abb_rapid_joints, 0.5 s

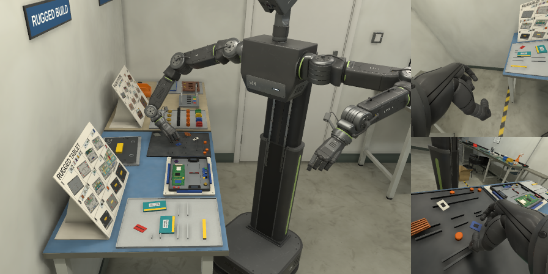R joints 30 72 -86 63 138 -69 -113, 215 -458 33, -43 6 -90, 14 99 0, 19, tips 14 18 91, 14 61 92, 6 37 63, -9 34 55, -18 33 50. L joints 76 104 -91 124 86 -36 27, 400 373 307, 0 -31 -95, -100 0 0, 30, tips 13 -10 91, 13 -69 92, 5 -37 62, -8 -33 56, -18 -32 49. Torso joints 870. Base. Camera 1325 710 875, -67 -58 -46, -66 75 3
T_ROB_R: MoveAbsJ [29.9,72.1,-86.4,63.4,138.0,-68.8,-112.8], vmax, fine, tool0;
T_ROB_R: g_MoveTo 18.5;
T_ROB_R: Set_thumb [13.5,17.9,90.8];
T_ROB_R: Set_index [13.7,61.2,91.7];
T_ROB_R: Set_middle [5.6,36.9,62.5];
T_ROB_R: Set_ring [-8.6,34.1,55.1];
T_ROB_R: Set_little [-18.2,33.0,50.3];
T_ROB_L: MoveAbsJ [76.4,103.7,-90.6,124.3,85.9,-36.1,26.6], vmax, fine, tool0;
T_ROB_L: g_MoveTo 29.7;
T_ROB_L: Set_thumb [13.1,-10.4,90.6];
T_ROB_L: Set_index [13.2,-68.8,91.7];
T_ROB_L: Set_middle [5.4,-36.6,62.2];
T_ROB_L: Set_ring [-8.1,-33.4,55.6];
T_ROB_L: Set_little [-18.2,-32.2,49.5];
Set_torso [870.1];
Set_base [0.0,0.0,0.0];

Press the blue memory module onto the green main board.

T_ROB_R: MoveAbsJ [30.6,66.1,-89.9,58.4,138.1,-70.6,-110.2], vmax, fine, tool0;
T_ROB_R: g_MoveTo 17.9;
T_ROB_R: Set_thumb [13.1,17.3,90.8];
T_ROB_R: Set_index [13.8,61.3,92.2];
T_ROB_R: Set_middle [5.6,36.6,62.1];
T_ROB_R: Set_ring [-8.6,34.2,55.1];
T_ROB_R: Set_little [-18.0,33.0,50.4];
T_ROB_L: MoveAbsJ [76.4,103.8,-90.4,124.4,86.0,-36.3,26.6], vmax, fine, tool0;
T_ROB_L: g_MoveTo 29.9;
T_ROB_L: Set_thumb [13.8,-10.3,90.9];
T_ROB_L: Set_middle [5.5,-36.9,61.8];
T_ROB_L: Set_little [-18.0,-32.3,48.8];
Set_torso [869.1];
